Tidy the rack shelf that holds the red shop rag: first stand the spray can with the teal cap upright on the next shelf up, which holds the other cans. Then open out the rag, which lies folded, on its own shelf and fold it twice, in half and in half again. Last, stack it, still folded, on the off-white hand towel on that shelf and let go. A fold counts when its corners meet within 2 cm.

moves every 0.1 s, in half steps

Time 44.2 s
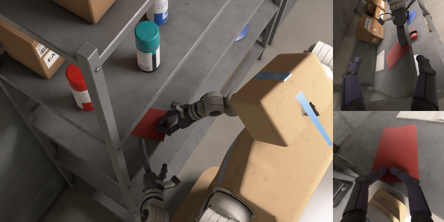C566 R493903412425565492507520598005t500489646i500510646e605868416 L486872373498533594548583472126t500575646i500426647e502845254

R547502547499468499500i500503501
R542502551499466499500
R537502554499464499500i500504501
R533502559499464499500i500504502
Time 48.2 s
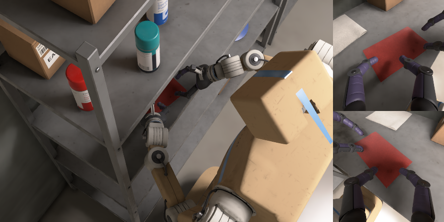C566 R508897450424565504506500600050t500467646i500533646e618862440 L482897428489565576599500515050t500534646i500467647e510862320

hold
hold
R497498497 L498498496
hold
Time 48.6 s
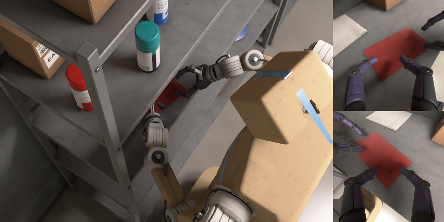C566 R508897450424565504505500600050t500467646i500533646e618862440 L482897428488565576599500515050t500534646i500467647e510862320

hold
R501496496 L500496497
hold
hold
R499506499 L500506497
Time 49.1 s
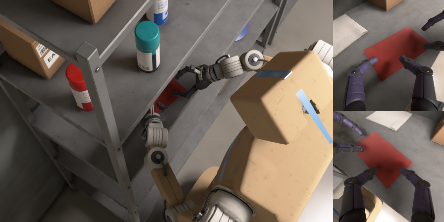C566 R508897449424565504505500600050t500467646i500533646e618863439 L482897428488565576599500515050t500534646i500467647e510862320

R497518500500502500500 L498520496
R496524499500504500500 L498528493
R496524496501504501500 L500528494
R497516497 L498518496501500501500
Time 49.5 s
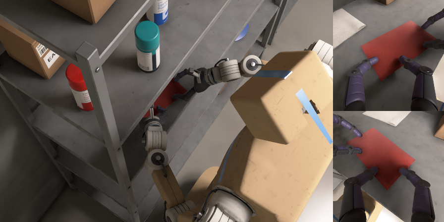C566 R507902449424565506507500600050t500467646i500533646e617863437 L482902427489565575599500515050t500534646i500467647e510863319

R501506499 L500504497
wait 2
R500496497
hold
Li500500499
R500496497
hold
Lt500500499
hold
Li500500501
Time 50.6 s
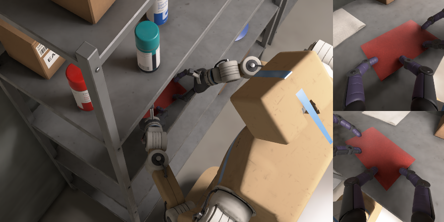C566 R506903450424565506508499600050t500467646i500533646e617864436 L481903427488564576599500515050t500533645i500467647e510863319

L500498497
L500500497
L500502497t500500501
hold
R500496497 L503504497
L501504499
hold
Lt500501500
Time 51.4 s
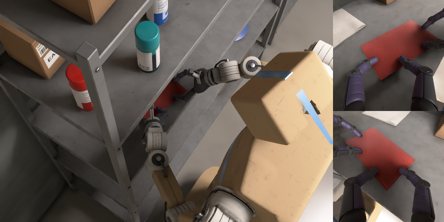C566 R506903449424565506508499600050t500467646i500533646e617864436 L481903427488564576599500515050t500534646i500467647e510863319

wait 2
R501498499 Li500499499
R501502499
R501504499 Li500499500
R501504496
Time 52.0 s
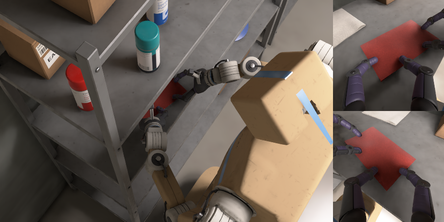C566 R506904450424565506508499600050t500467646i500533646e617864436 L481903427488564576599500515050t500533646i500467646e510863319

R501504496
R501504499
R501504499t500499500i500499500 Lt500501501
hold
Rt500499500
Li500500501
hold
Rt500504500i500495500 Lt500495500i500505500
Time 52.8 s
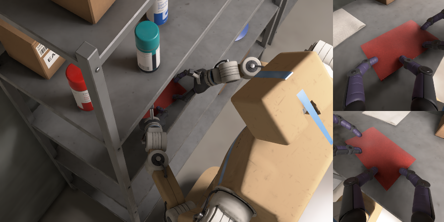C566 R506904449424564506508500600049t500467646i500533646e617864436 L481903427488564576599500515050t500533646i500467647e510863319

hold
Lt500494500i500505500
Rt500504500i500495500 Lt500494500i500505500
Rt500504500i500495500 Lt500494499i500505500
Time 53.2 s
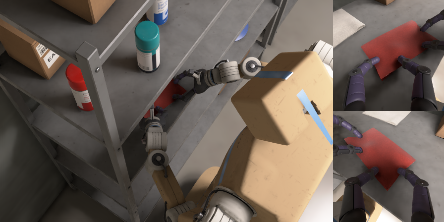C566 R506904449423564506508500600043t500469646i500528646e617864436 L482903427488564576599500515042t500530647i500472647e510863319

Rt500505500i500495500 L498504496t500499499i500505500
Ri500495500 Li500505500
Rt500500499i500495500 Li500505500
Rt500499500i500495500 Lt500499500i500505500
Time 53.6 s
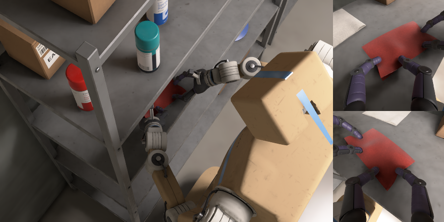C566 R506904449423564506508500600037t500469646i500523647e617864436 L481903427488564576599500515039t500531646i500476647e510863319

Ri500495500 Lt500499500i500505500
Ri500495500 Li500505500
Ri500495500 Lt500499500i500505500
Ri500495500 Lt500497499i500504499
Ri500495500 Lt500492498i500509497
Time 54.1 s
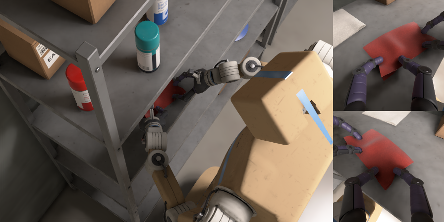C566 R506904449423564506508500600033t500468646i500518647e617864436 L481903427488564576599500515035t500532646i500480647e510863319

Ri500495500 Lt500487497i500515494
Ri500495500 Lt500487497i500514495
Ri500495500 Lt500489498i500510497
Ri500494500 Lt500490498i500506499
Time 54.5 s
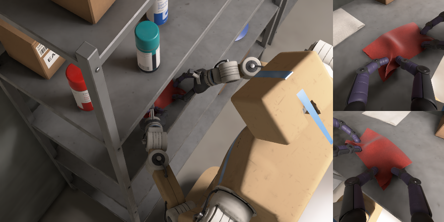C566 R506904449423564506508500600029t500467646i500513647e617864436 L482904427489564576599500515013t500524645i500494641e510863319

Ri500494500 Lt500490498i500505499
Rt500501500i500494500 Lt500490498i500504499
Ri500494500 Lt500492498i500504499
Ri500494500 Lt500493498i500504499
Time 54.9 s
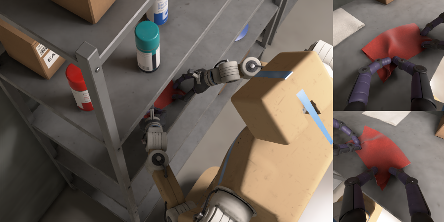C566 R506904449423564506508500600024t500467646i500507647e617864436 L482904427489564576599500515001t500517644i500499641e510863319

Ri500494499 Lt500494499i500504500
Rt500504499i500496498 Lt500494499
Rt500509498i500490495 Lt500494499i500503500
Rt500513497i500486492 Lt500493498i500504499
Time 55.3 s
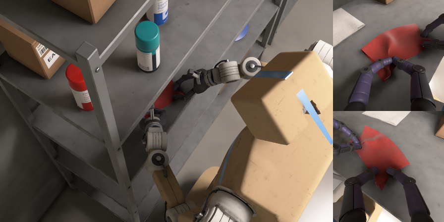C566 R506904449423564506508500600016t500468646i500501645e617864436 L482904427489564576599500515000t500514644i500501641e510863319

Rt500513497i500486493 Lt500493498i500505499
Lt500492498i500505498
Rt500508498
Rt500507498i500497499 Lt500492497i500505497
Rt500500501i500508505 Lt500491497i500506497
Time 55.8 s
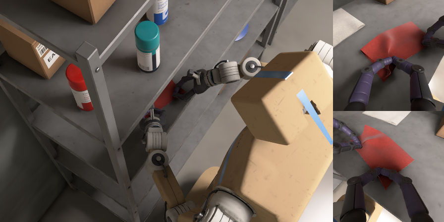C566 R506904449424564506508500600000t500477644i500490640e617864436 L482904427489564576599500515000t500514645i500502642e510863319

Rt500504500i500503502
Rt500499501i500508505
R500498497500500500500t500504499i500499500 L501498499500500500500
Rt500508498i500493496
Rt500510497i500489494 Li500507497
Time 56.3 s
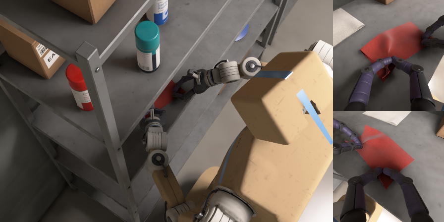C566 R506904449423564506508500600000t500478645i500493643e617864436 L482904427489564576599500515000t500513645i500502642e510863319

Rt500508498 L500498497
hold
Ri500493496
Li500508496
Rt500502501i500508504
hold
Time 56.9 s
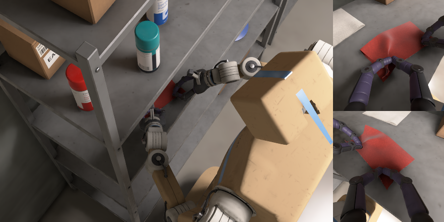C566 R506904449423564506508500600000t500480645i500495644e617864436 L482903427489564576599500515000t500513645i500501643e510863319

Rt500503501
R501498499t500505500i500514502
R501486501501498499500t500492500i500529501
R500472503501492499500t500482500i500533501
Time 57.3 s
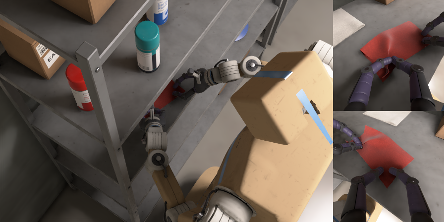C566 R506902449424565505506500600020t500477646i500515647e617864436 L482903427489564576599500515000t500513645i500501643e510863319

R499472504501480501500
R499484507500468500500t500491500
R497492509500462500500t500499499
R499492510500462500500t500501500
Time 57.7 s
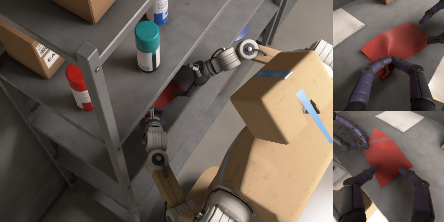C566 R506899451424564491487499599052t500464646i500533647e614860447 L482903427489564576599500515000t500513645i500501643e510863319

R499492510499460499500t500501500
R497492509499460499500
R497492509499460499500
R499492510500460500500
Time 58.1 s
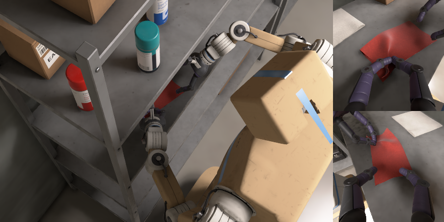C566 R505899453430564469459500591051t500465646i500534647e606853458 L482903427489564576599500515000t500513645i500501643e510863319

R499492510500460500500
R497492509500462500500
R499494504500478497500
R499494499500492497500
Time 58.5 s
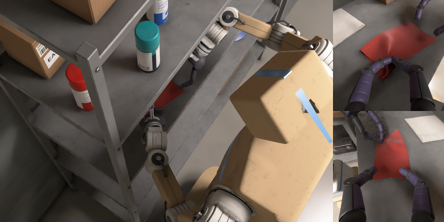C566 R505898455440564453438500579051t500465646i500534647e595846466 L482903428489564576599500515000t500513645i500501643e510863319

hold
hold
R497510494501498501500
R491522492501496501500
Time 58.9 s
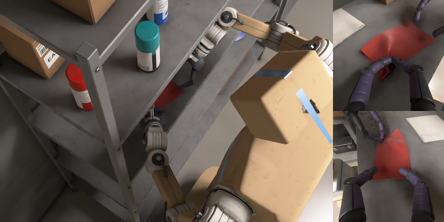C566 R504900454441564452437500577051t500465646i500534647e594846466 L482903427489564576599500515000t500513645i500501643e510863319

R493524493
R497522497
R501512499
hold
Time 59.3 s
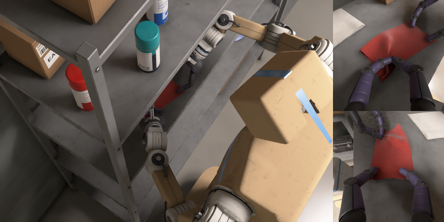C566 R503904454441564452436499577051t500465646i500534647e591846465 L482903427489564576599500515000t500513645i500501643e510863319

hold
R501498496
Ri500501499
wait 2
R501500496
hold
R501500496500500500500
Ri500500501
hold
Rt500499500
Ri500499500
hold
R501502496t500505500i500495500
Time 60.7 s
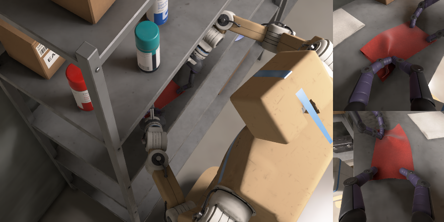C566 R503904454441564451436500577051t500466646i500534647e591846465 L482903427489564576599500515000t500513645i500501643e510863319

Ri500495500
Ri500495500
Rt500505500i500495500
R501502499t500505500i500495500
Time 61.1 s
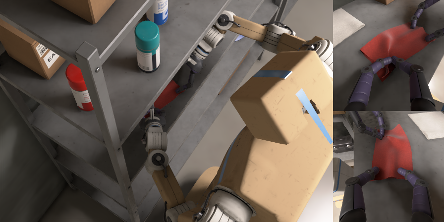C566 R504904454441564451436500577042t500471646i500529647e591846465 L482903427489564576599500515000t500513645i500501643e510863319

Rt500505500i500495500
Rt500505500i500495500
Rt500505500i500495500
Rt500505500i500495500
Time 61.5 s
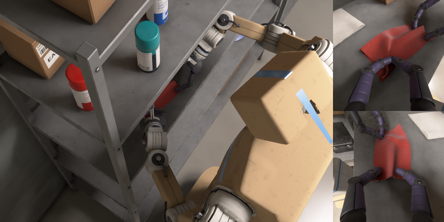C566 R504904454441564451436500577032t500475646i500524647e591846465 L482903427489564576599500515000t500513645i500501643e510863319

Rt500505500i500495500
Rt500505500i500495500
Rt500505500i500494500
Rt500505500i500494500
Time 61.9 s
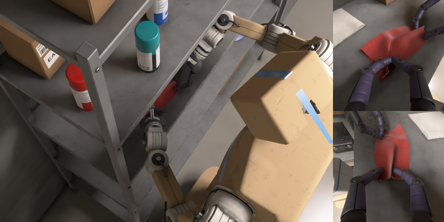C566 R504904454441564451436500577024t500479646i500520647e591846465 L482903427489564576599500515000t500513645i500501643e510863319

Rt500505500i500494500
R500500497t500506500i500494500
Rt500501499i500493499
R501502496i500493499
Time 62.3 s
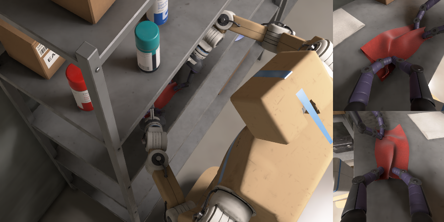C566 R503904454441564451436500577017t500481647i500515648e591846465 L482903427489564576599500515000t500513645i500501643e510863319

Rt500500499i500492499
Ri500493499
Ri500493499
R503502497i500493499
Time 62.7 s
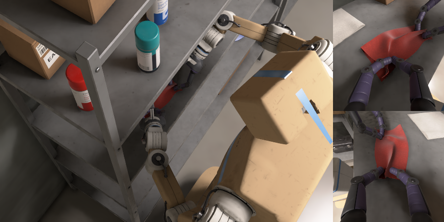C566 R503904454441564451436500577012t500481646i500509647e591846465 L482903427489564576599500515000t500513645i500501643e510863319

hold
Ri500493499
Ri500493499
Ri500493499
Rt500505499i500492496
Rt500510497i500486493
Rt500513496i500481490
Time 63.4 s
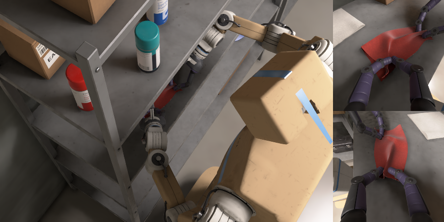C566 R503904454441564451436499577006t500482646i500505647e591846465 L482903427489564576599500515000t500513645i500501643e510863319

hold
hold
hold
R500496497500500500500
hold
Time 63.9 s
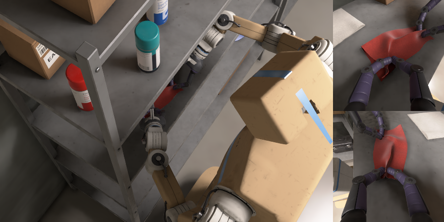C566 R503904454441564451436500577001t500485645i500503646e591846465 L482903427489564576599500515000t500513645i500501643e510863319

Rt500509497
R501498496
hold
Rt500505497i500490494
Rt500494500i500509499
Rt500483501i500527501
Rt500481501i500531501
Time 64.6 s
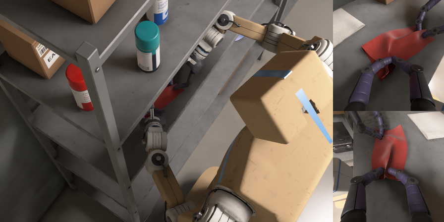C566 R503904454441564451436500577015t500479645i500511646e591846465 L482903427489564576599500515000t500513645i500501643e510863319

Rt500482501
Rt500488500i500516499
Rt500492500i500510499
Ri500507499
